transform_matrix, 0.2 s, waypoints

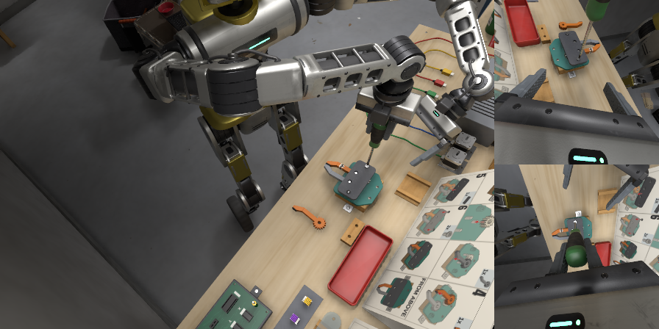R 394 137 235, 3 0 -100, 90 44 2, 29. L 410 227 118, -13 -75 -65, -99 17 0, 110. Base. Camera 661 -258 881, -49 14 -86, 50 85 -15
right matrix: -0.443 0.896 0.027 0.394 0.897 0.443 0.000 0.137 -0.012 0.024 -1.000 0.235; gripper: 0.029
left matrix: -0.110 -0.985 -0.132 0.410 -0.637 0.172 -0.752 0.227 0.763 0.001 -0.646 0.118; gripper: 0.110
base: 0.000 0.000 0.000

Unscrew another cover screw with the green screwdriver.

right matrix: -0.585 0.811 0.027 0.395 0.811 0.585 0.005 0.136 -0.012 0.024 -1.000 0.226; gripper: 0.000
left matrix: -0.110 -0.985 -0.132 0.410 -0.637 0.171 -0.752 0.227 0.763 0.001 -0.646 0.118
